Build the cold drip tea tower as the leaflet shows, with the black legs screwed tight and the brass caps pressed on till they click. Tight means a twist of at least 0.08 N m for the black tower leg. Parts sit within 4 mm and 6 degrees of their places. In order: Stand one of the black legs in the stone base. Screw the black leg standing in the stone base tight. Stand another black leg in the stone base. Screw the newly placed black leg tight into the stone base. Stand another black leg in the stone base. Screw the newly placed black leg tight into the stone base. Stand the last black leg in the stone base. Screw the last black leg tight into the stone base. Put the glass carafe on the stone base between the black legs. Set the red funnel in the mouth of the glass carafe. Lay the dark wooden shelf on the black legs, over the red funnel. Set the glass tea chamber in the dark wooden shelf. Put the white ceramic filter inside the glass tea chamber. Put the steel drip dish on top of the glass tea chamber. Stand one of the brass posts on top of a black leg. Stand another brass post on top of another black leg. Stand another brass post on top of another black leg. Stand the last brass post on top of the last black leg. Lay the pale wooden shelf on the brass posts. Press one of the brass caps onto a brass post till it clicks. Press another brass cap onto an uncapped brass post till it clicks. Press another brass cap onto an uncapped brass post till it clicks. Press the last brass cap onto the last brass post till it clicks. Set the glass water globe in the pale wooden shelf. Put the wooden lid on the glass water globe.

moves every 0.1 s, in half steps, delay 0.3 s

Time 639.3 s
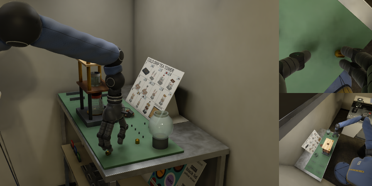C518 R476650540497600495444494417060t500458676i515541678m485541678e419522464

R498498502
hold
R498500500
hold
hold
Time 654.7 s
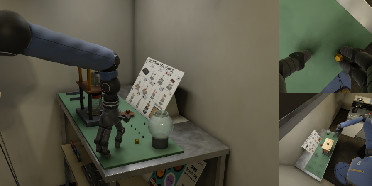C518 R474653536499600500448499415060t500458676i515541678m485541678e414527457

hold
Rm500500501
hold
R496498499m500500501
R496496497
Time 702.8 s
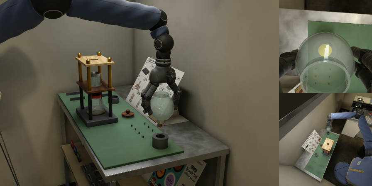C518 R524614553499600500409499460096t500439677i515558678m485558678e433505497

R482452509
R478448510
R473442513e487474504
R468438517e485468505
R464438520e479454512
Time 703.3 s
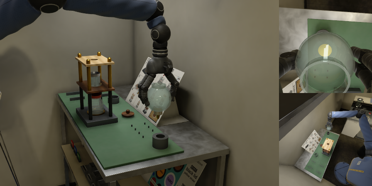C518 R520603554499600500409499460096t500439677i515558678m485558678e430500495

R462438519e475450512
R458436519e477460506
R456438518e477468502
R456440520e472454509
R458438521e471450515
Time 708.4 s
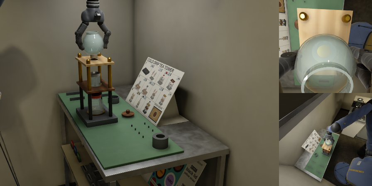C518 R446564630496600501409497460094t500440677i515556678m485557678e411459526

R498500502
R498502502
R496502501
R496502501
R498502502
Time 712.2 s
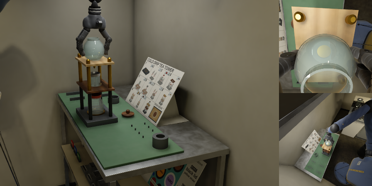C518 R446572630494600502409495460097t500438676i515557678m485558678e415463525

Rt500493500
Rt500496500
hold
Rt500501500
Ri500501500
Rt500498500i500503500m500503500
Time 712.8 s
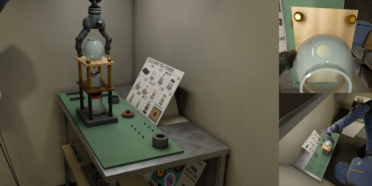C518 R446572630494600502409495459114t500430677i515567678m485567678e415463525

Rt500490500i500510500m500510500
Rm500510500
hold
hold
hold
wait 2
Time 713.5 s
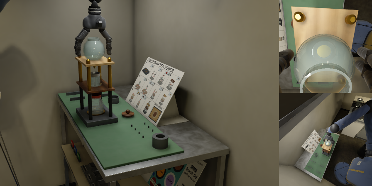C518 R446572630494600502409495460133t500421677i515577678m485577678e415463525

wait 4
R498492502
R497486504
R495476503
R495468503
R495460505
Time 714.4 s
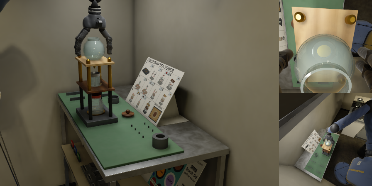C518 R446571630494600502409495459134t500421677i515577678m485577678e414463525

R495454507498500498500t500506500i500497500m500496500
R495444507i500496500
R497436508498500498500t500509500i500492500m500492500e469468515
R499432506t500509500i500489500m500488500
R505432507496500497500t500508500i500489500m500488500
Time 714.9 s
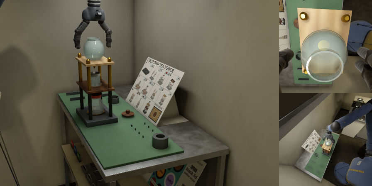C518 R445560631495600502409496459127t500425677i515575678m485575678e409458526

R527446509t500506500i500489500m500488500
R546464513496500499500t500505500i500489500m500488500e487482546
R561484513t500506500i500489500m500488500e481476558
R565494514496500497500t500507500i500488500m500488500e486480556
R563498512t500508500i500488500m500488500e503496547
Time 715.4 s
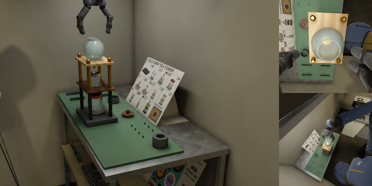C518 R451545633496600500409496460100t500436677i515559678m485558678e402450534

R563506510t500509500i500488500m500488500e519512540
R563520510t500509500i500488500m500488500e528520536
R557534511t500511500i500488500m500488500e533526531
R548544513t500512500i500488500m500488500e538530523
R543548512t500512500i500489500m500494500e539532517
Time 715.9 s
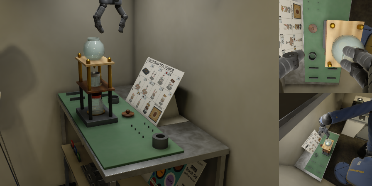C518 R470546635496600499409496460071t500448677i515541678m485540678e403449547

R539552511t500512500i500494500m500495500e540534515
R537552511t500512500i500496500m500496500e538536515
R537552511t500501500m500498500e538538515
R537554511t500503499i500495499m500494499e538538515
R533556510t500502500i500499500m500499500e536538513
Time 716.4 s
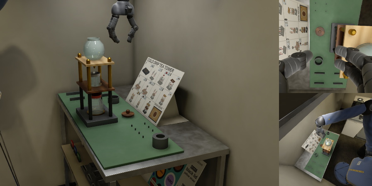C518 R482560638496600498409496460040t500466677i515528678m485529678e413457554

R527558509t500507499i500497499m500497499e546550504
R519560506t500502500i500501500m500501500e552560493
R512566502t500501500i500499500m500499500
R504566503t500505499i500496499m500496499
R497566504t500501500i500499500m500499500
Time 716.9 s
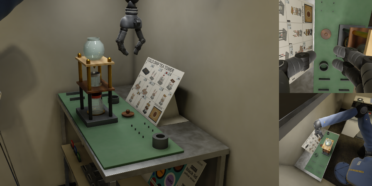C518 R491576640496600498409496460032t500471676i515525678m485525677e423469556

R496566501t500501501i500502501m500502501
R498566500t500499501i500504501
R496568499
R496566499i500501500e540560483
R496566501m500501500e540564483
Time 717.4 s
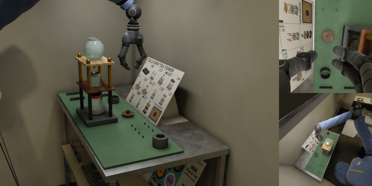C518 R492595640497600498409496460031t500472677i515525678m485525678e431479554

R498566500e532552494
R496564501e524542500
R494560501e522540500
R492558499e519538497
R490550498
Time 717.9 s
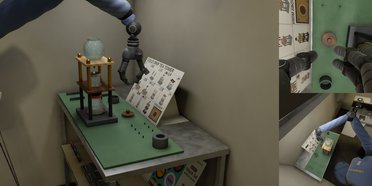C518 R492614640497600498409496460032t500472677i515526678m485527678e440491552

R489542496
R488534498
R490528498
R492522499
R494514499
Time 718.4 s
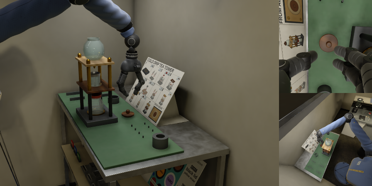C518 R490628639497600498409496460032t500472677i515526678m485527678e443499551

R494508501
hold
hold
R498498502
hold
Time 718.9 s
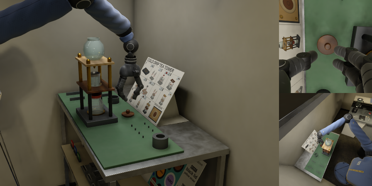C518 R489632639497600498409497460032t500472677i515526678m485527678e444501550

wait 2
R496502501t500501500i500499500m500499500
R496510501
R496520501t500504499i500497499m500496499
R496526499t500503500i500496500m500496500
R496532499t500502499i500498499m500498499
R496534499502502498500t500506499i500495499m500495499e510524502
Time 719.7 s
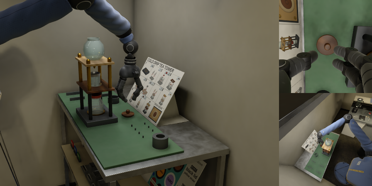C518 R489635639497600498409496460030t500473676i515525678m485525678e445503550

R496534501t500501500i500499500m500498500
R494530501t500505499i500496499m500496499
R496522501t500498501i500501501m500501501
R498516502
hold
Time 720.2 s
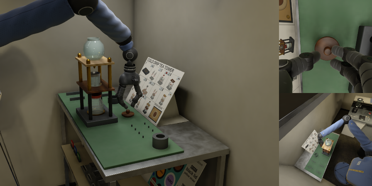C518 R488644638497600499408497460020t500478676i515521677m485520677e447508550

R498500502
Rm500501500
hold
R498498500
R496502499
R496504499e509524496
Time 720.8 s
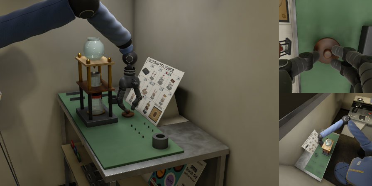C518 R488647638497600499408497460023t500477676i515522678m485522678e448510550

R496506499e512532492
R498506500e511532494
R498504502e508522499
R498502502e506514503
hold
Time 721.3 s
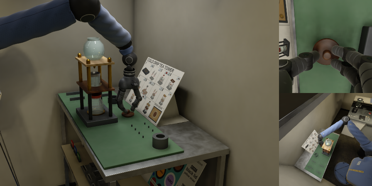C518 R488649638497600499408497460023t500477676i515522678m485522678e449514548

R498500502
R498500502
R498500500
hold
R498498502
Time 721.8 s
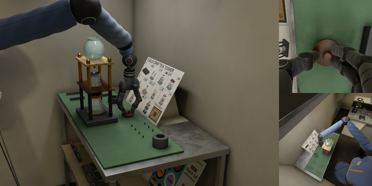C518 R488650638497600499408497460023t500477676i515522678m485522678e450515548

hold
hold
Rt500504500i500496500m500495500
Rt500505500i500495500
Ri500495500m500495500
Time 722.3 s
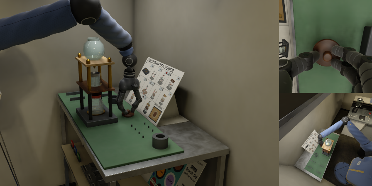C518 R488650638497600499408497460023t500477676i515522678m485522678e450516548

Rt500505500i500495500m500494500
Rt500505500i500495500m500495500
Ri500495500m500494500
Rt500501500i500499500m500498500
Rt500503498i500497498m500497498
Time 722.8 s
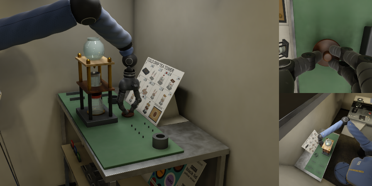C518 R488650638497600499408497460010t500483677i515516678m485515679e450516548

Rt500506497i500495497m500495497
hold
Rt500506498m500495498
hold
hold
R498492502
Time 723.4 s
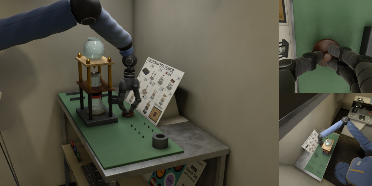C518 R488650638497600499408497460007t500484676i515514678m485513678e450516548

R498484502
R500476500
R500470500
R502462502
R503454505
R505444505
R505438505
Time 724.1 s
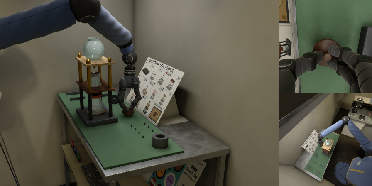C518 R488645638497600499408497460007t500484676i515514678m485513678e449512547

R507432507
R507428507e485462514
R507426505
R509422506
R505424505
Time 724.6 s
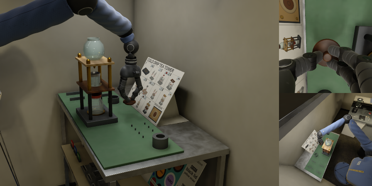C518 R490629639497600500408498460007t500484676i515514678m485513678e445503548

R501424504
R499424504
R497422504e479462514
R497422504
R498420502
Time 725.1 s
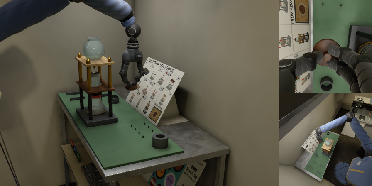C518 R492609640497600500408498460007t500484676i515514678m485513678e440493548

R498422500
R498424502e469452523
R497422504e460440531
R495420503e464448528
R489424502498500500500
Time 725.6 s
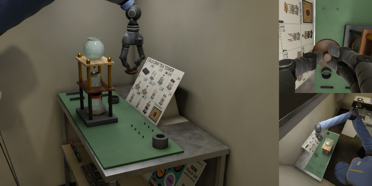C518 R492589640497600500408497460007t500484676i515514678m485513678e433481550

R484428499
R474430497e459452511
R464430497e452446507
R456432498e458456498
R452438495e467468490
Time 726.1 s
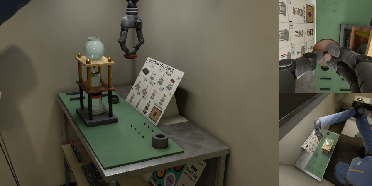C518 R490569640497600499408497460007t500484676i515514678m485513678e422467553

R452442493e470472488
R452442493e458462494
R448444496e447454498
R442444495e450460493
R439454491e465474479
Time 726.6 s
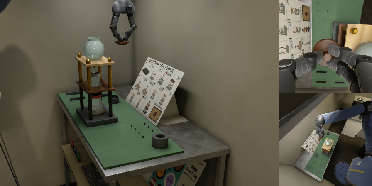C518 R479552638498600499408498460007t500484676i515514678m485513678e410455550

R437466488e473482469
R437480486e482488466
R437488488e486494465
R443496489e490498466
R447500490e493500470
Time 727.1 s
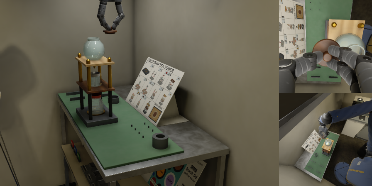C518 R463541636498600499408498460007t500484676i515514678m485513678e399447543

R455502492e497502473
R462506495e502504478
R472510497e506506481
R480512496e509508485
R488512500e510508490
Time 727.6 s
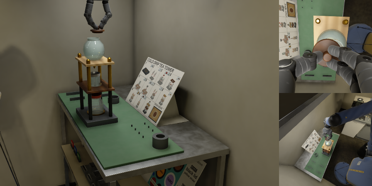C518 R450541632498600499408498460007t500484676i515514678m485513678e397446534

R491510502e509508496
hold
R496498501
Rt500507497i500496499m500496499
hold
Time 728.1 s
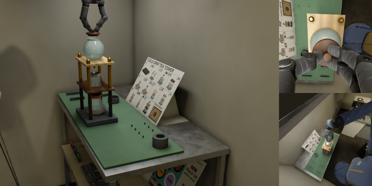C518 R446544632497600499408497460007t500484676i515514678m485513678e398447532

R498498502
R500500502
R500502502
R500504502
R498504502
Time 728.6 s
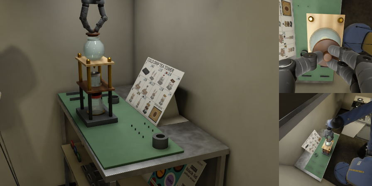C518 R447544631497600499408497460007t500485676i515514678m485514678e398447532

R497504504
R497504504
R498504502
R496504501
R496504501
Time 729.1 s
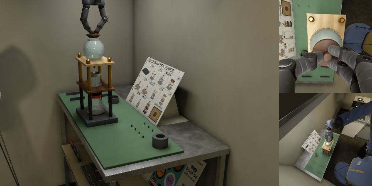C518 R447546632497600499408497460007t500485676i515514678m485514678e399448532

R498502502
R498502502
R498502502
R498502502
hold
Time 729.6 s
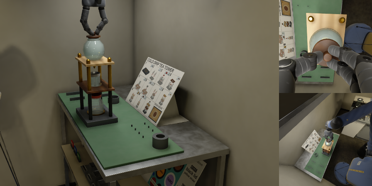C518 R447547632497600499408497460007t500485676i515514678m485514678e400449532

R496500501
R496500501
R498500502
R498500502
hold
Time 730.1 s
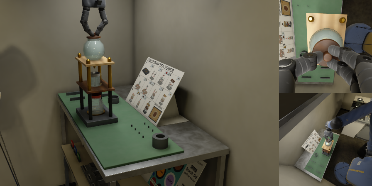C518 R447548632497600499408497460007t500485676i515514678m485514678e401449532

R498498502
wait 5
Rt500505498
Rt500502499i500498499m500498499
R495496503t500499500i500501500m500501500
Rt500498500i500502500m500502500
Rt500497500i500503500m500503500
Rt500496500i500504500m500504500
Rt500491500i500510500m500511500
Rt500490501i500510500m500511500
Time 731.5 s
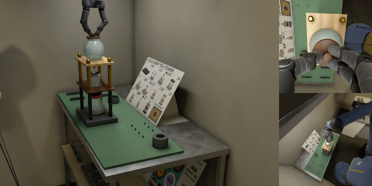C518 R447548632497600499408497460010t500483676i515516678m485515678e401449532

hold
hold
Rt500498500
hold
R498496502
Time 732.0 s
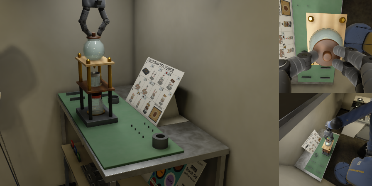C518 R447548632497600499408497460032t500472677i515527678m485527678e400449532

hold
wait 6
R495492503
R495484503
R496476501
R496468499i500501500
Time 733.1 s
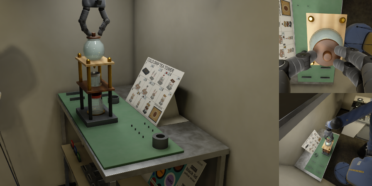C518 R447548632497600499408497460034t500471677i515527678m485528678e400449532

R497460493
R499458486t500496500i500504500m500504500
R500468465t500495500i500504500
R502480447500500498500t500496500
R504492436t500494500i500506500m500506500e484502446
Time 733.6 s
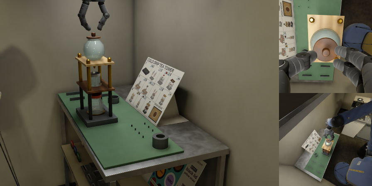C518 R447539630497600499408497460036t500470677i515529678m485528678e396446532

R503500431t500497500i500504500m500504500e485504446
R502500433500500500500t500492500i500509500m500509500e487506447
R502500435t500497500i500503500m500504500e487508447
R502502435t500491500i500509500m500509500e485510446
R502502433t500497500i500503500m500503500e484510446
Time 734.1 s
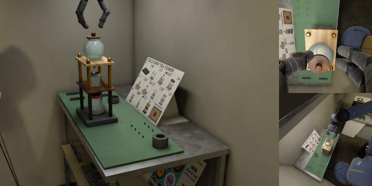C518 R449538613498600500408498460051t500463677i515536678m485536678e391446517

R503500431498500498500t500490500i500510500m500510500
R502500435t500497500i500503500m500503500
R501500441t500493500i500507500m500507500
R501500449500500500500i500505500
R502500458t500496500e488508467
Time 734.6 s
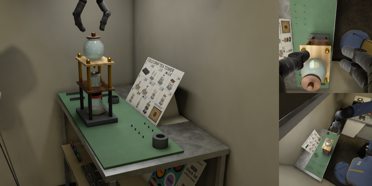C518 R450539594499600500408499460071t500453677i515546678m485546678e386449502

R501500462
R500498469
R498500475
R499498484
R498498489
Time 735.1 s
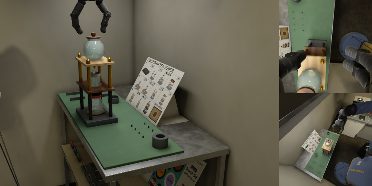C518 R451539582499600501408499460079t500449677i515550678m485550678e383451494

R499496496
hold
hold
hold
R496498501
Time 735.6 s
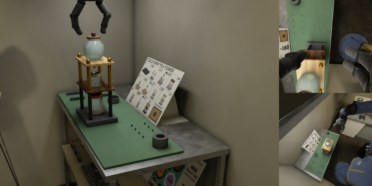C518 R452539579499600501408499460079t500449677i515550678m485550678e382452492

hold
hold
hold
hold
hold
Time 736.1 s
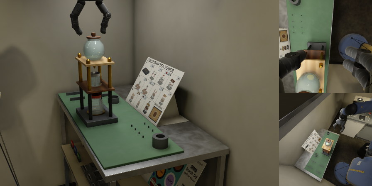C518 R451539579499600501408499460079t500449677i515550678m485550678e382452492

hold
hold
hold
hold
hold
